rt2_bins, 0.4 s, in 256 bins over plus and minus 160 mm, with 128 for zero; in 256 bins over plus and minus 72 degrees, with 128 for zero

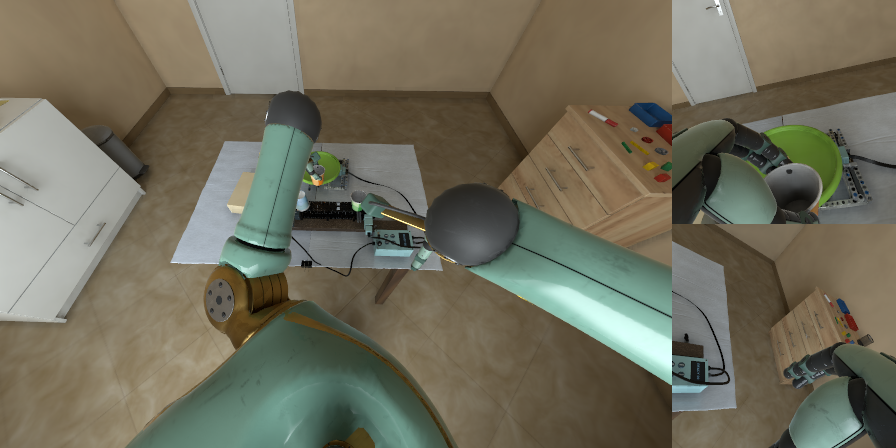R 323 65 1073, 0 0 -100, 100 0 0, 81, tips 13 -10 103, 18 89 104, 3 89 105. L 401 454 893, 46 -27 -84, -48 -88 1, 37, tips 13 -15 104, 18 -63 105, 3 -65 105. Camera 103 55 1381, 36 39 -85, 73 -69 0

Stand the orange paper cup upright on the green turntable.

0 128 127 128 128 128 128 0 128 128 128 128 128 128 128 128 128 132 145 129 128 128 135 138 128 130 128 128 127 127 128 128 128
